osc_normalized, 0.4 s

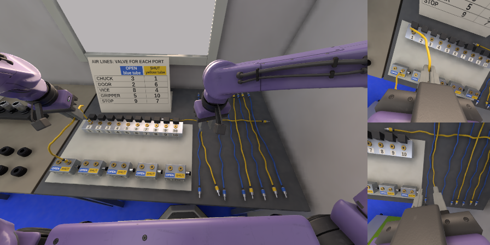R 402 -90 1091, 9 2 -100, 21 -98 0, 25. L 450 372 1108, 26 2 -96, 8 -100 0, 6. Base. Camera 124 -2 1488, 60 -2 -80, -3 -100 0

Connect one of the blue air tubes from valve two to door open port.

[0.000, 0.000, 0.000, 0.000, 0.000, 0.000, 0.47, 0.034, 0.374, 0.154, -0.006, -0.077, -0.146, 0.86, 0.000, 0.000, 0.000]
